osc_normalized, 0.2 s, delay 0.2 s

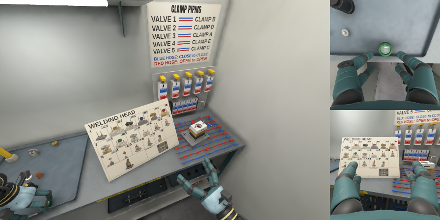R 356 -64 1012, 76 64 7, 64 -77 0, 112, tips 19 -66 131, 19 66 131, -19 66 131, -19 -66 131. L 171 520 905, 0 0 -100, 50 -87 0, 48, tips 19 33 131, 19 -32 131, -19 -32 131, -19 32 131. Base. Camera 135 15 1475, 77 12 -62, 16 -99 0

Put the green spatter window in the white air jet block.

[0.000, 0.000, 0.000, 0.000, 0.000, 0.000, -1.00, 0.000, 0.000, 0.000, 0.000, 0.000, 0.000, 0.000, 0.000, 0.000, 0.000, 0.000, 0.000, -0.003, 0.002, -0.054, 0.000, 0.000, 0.000, 0.14, 0.000, 0.000, 0.000, 0.000, 0.000, 0.000, 0.000, 0.000, 0.000, 0.000, 0.000, 0.000, 0.000, 0.000, 0.000]
